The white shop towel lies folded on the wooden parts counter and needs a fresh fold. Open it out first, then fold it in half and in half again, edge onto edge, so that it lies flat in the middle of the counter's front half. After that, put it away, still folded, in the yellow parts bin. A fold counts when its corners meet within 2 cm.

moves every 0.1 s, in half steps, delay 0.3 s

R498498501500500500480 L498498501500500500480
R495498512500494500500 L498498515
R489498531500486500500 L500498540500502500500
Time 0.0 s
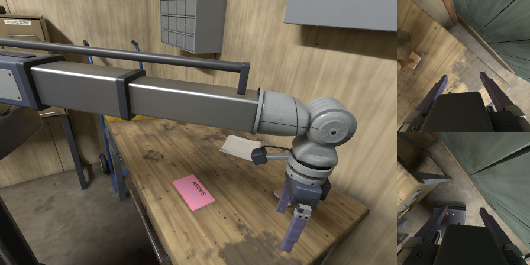C529 R495593249500600500477500403080e471530255 L550593323500600500477500403080e525530329

R481498554500478500500 L499498570500504500500
R477498572500470500500 L498498595500504500500
R474498584500464500500 L500498607500504500500
R473498586500464500500 L501498609500506500500
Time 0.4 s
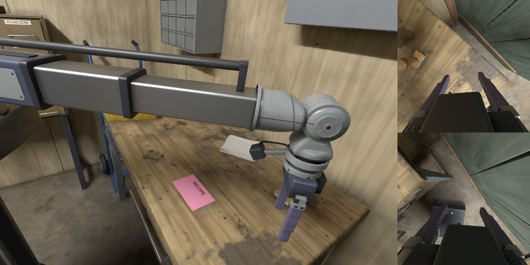C529 R494593253500600500483500401077e470530257 L550593329500600500476500403066e525530333

R471498587502464499500 L501498609500506500500
R472498584502464499500 L499498609500504500500
R472498584500464500500 L499498609502504499500
R474498584500464500500 L500498607502506499500
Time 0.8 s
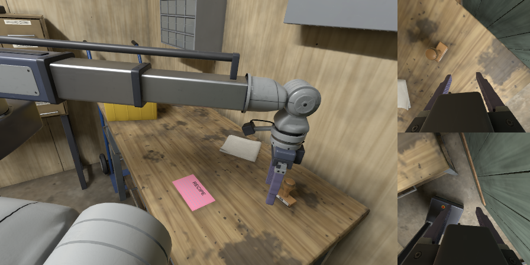C529 R489593271500600499509499400060e465530272 L550593351500600500472500404060e525530351

R474498584502464499500 L500498607
R473498582502464499500 L500498607500504500500
R471498582500464500500 L501498609500506500500
R472498584500464500500 L500498607502506499500
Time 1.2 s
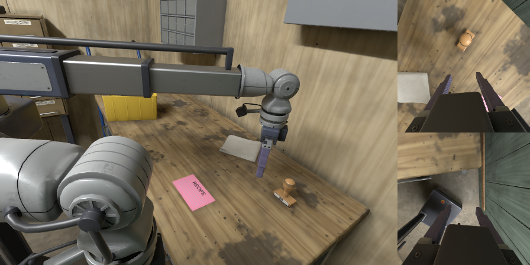C529 R483593289500600499535499406060e459530287 L550593375500600500469500405060e525530371

R472498584503464501500 L501498609502506499500
R472498584503464501500 L500498607
R473498582500464500500 L500498607500504500500
R473498582500464500500 L500498607500506500500
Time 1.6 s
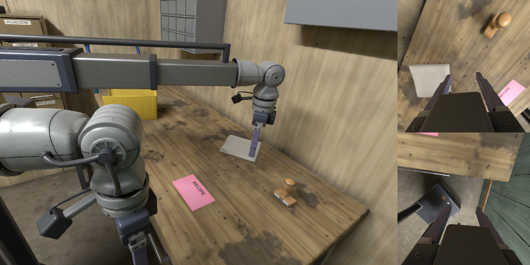C529 R477593307500600499559499419060e453530301 L550593398500600500465500406060e526530391

R475498573502468499500 L500498594
R481498558502474499500 L499498576502504499500
R486498536502484499500 L498496547
L499496517
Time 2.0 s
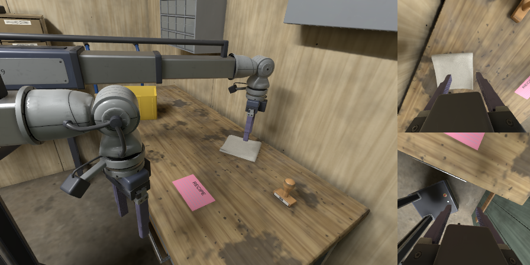C529 R472593325500600499578499438060e448530315 L551593421500600499462499408060e527530412

R498498501
hold
hold
hold
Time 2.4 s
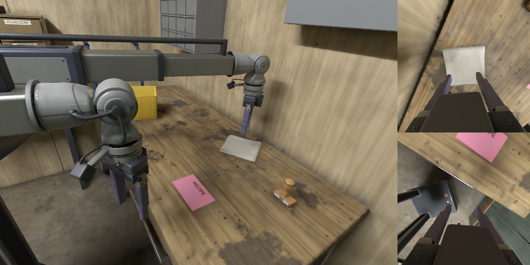C529 R470593331501600500584499446060e446530322 L551593430500600500460500408060e527530422

hold
R499498496
hold
R499498496
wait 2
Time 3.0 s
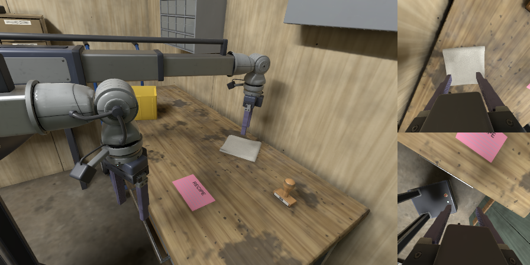C529 R470593331501600500584500445060e446530322 L551593430500600500460500408060e527530421

R497500499 L497498499
R497510499e501512502 L497508499e501512502
R499526498e503528501 L500524500e501528502
R499542498e503540501 L500542500e501540502
R499552498e503546501 L499550498e500546500
R499554498e503546501 L499554498e500546500
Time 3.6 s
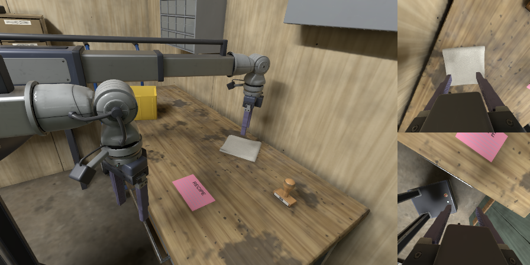C529 R470594331501600500584500445060e446531322 L551594430500600500460500408060e527531421

R499552498e503544501 L499550498e500544500
R499542498e503542501 L499540498e500542500
R497524499e501526502 L497522499e500526500
hold
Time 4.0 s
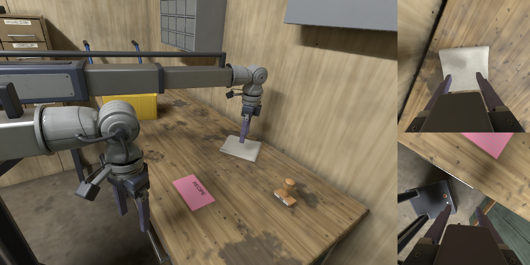C529 R470603331501600500584500445060e446541322 L551603430500600500460500408060e527541421

hold
hold
hold
hold
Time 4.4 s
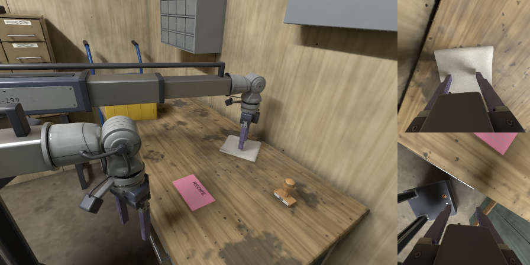C529 R470609331501600500584500445060e446546322 L551609430500600500460500408060e527546421

L499498498
R499500498
R499502498 L499500498
R499504498 L499502498
R499504498 L499502498
R499504498 L499504498
R499506498 L499506498
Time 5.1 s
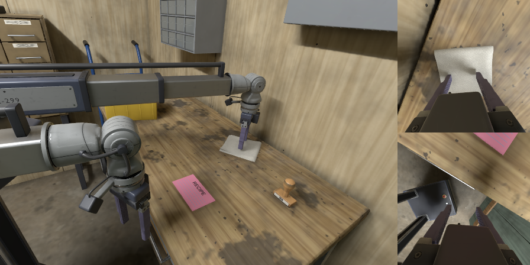C529 R470609331501600500584500445060e446547322 L551610430500600500460500408060e527547421

R499508498 L499506498
R497508499 L497506499
R497508499 L497506499
R500508500 L497506499
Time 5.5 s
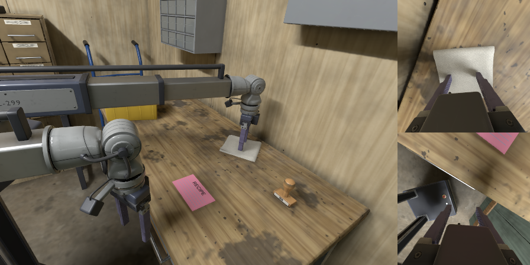C529 R470611331501600500584500445060e446548322 L551611430500600500460500408060e527548421

R499496498e500498500 L499496498e500498500
hold
hold
L497498499
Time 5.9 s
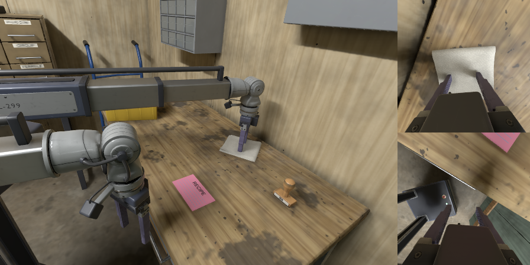C529 R469612331501600500584500445060e446550322 L551612430501600500460500408060e527550421

hold
L498498501
L487498504500494500500
L472498511500488500500
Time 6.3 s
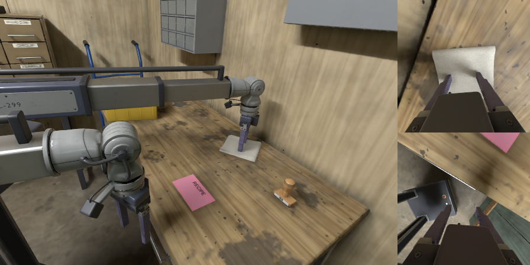C529 R470612331501600500584500445060e446549322 L551612430500600500460500408060e527549421

L456498520500480500500
L445498526500474500500
L439498527500472500500
L439498527500474500500
L441498527500474500500
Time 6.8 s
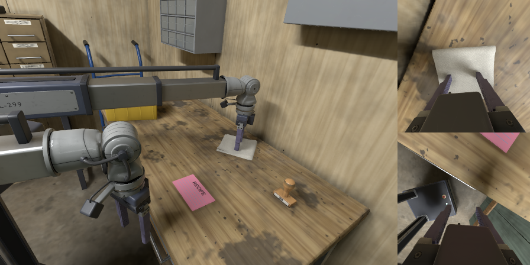C529 R470612331501600500584500445060e446549322 L546612432500600500468500405060e522549423

L442498529501472502500
L441498527501472502500
L443498526500474500500
L452498521500478500500
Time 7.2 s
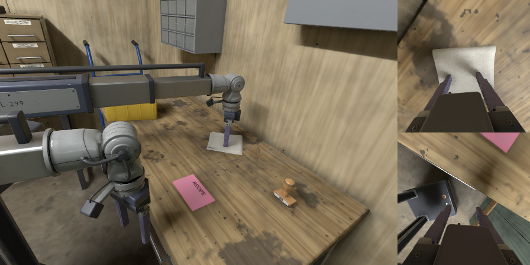C529 R469612331501600500584500445060e446549322 L534612438501600500487500401060e510549428

L463498516500484500500
L480498509
hold
L499498498501498502500
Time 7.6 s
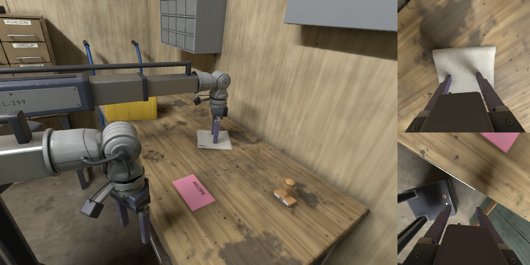C529 R469612331501600500584500445060e446549322 L522612444500600500506500400060e500549432

L499498498
hold
hold
R499490498e500490500 L499488498e498490501
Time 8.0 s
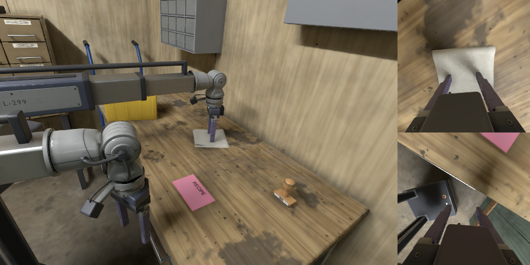C529 R469612331501600500584500445060e446549322 L520612445500600500510500400060e497549433

R499476498e500478500 L499474498e498478501
R499466498e500468500 L499464498e498468501
R499470498e500472500 L499468498e498472501
R499484498e500486500 L499482498e498486501
